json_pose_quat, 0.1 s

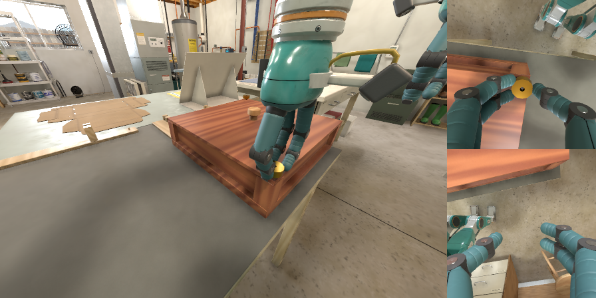R 250 -450 203, 0 0 -100, 7 -100 0, 50, tips 0 -34 146, 12 33 147, -12 33 147. L 300 -199 115, 0 0 -100, -28 96 0, 21, tips 0 22 146, 12 -16 147, -12 -17 146. Base. Head -30 32. Camera 186 -45 250, 73 -42 -53, -50 -87 0
{"right": {"position": [0.250, -0.450, 0.203], "rotation": [0.002, 0.999, 0.033, 0.000], "gripper": 0.050, "thumb": [0.000, -0.034, 0.146], "index": [0.012, 0.033, 0.147], "middle": [-0.012, 0.033, 0.147]}, "left": {"position": [0.300, -0.199, 0.115], "rotation": [0.002, 0.143, -0.990, 0.001], "gripper": 0.021, "thumb": [0.000, 0.022, 0.146], "index": [0.012, -0.016, 0.147], "middle": [-0.012, -0.017, 0.146]}, "base": [0.000, 0.000, 0.000], "head": [-0.522, 0.559]}

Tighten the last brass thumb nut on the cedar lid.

{"right": {"rotation": [0.001, 0.999, 0.032, 0.000], "middle": [-0.012, 0.033, 0.146]}, "left": {"rotation": [0.002, 0.145, -0.989, 0.001], "gripper": 0.025, "thumb": [0.000, 0.023, 0.145], "index": [0.012, -0.019, 0.147], "middle": [-0.012, -0.020, 0.146]}, "head": [-0.520, 0.559]}
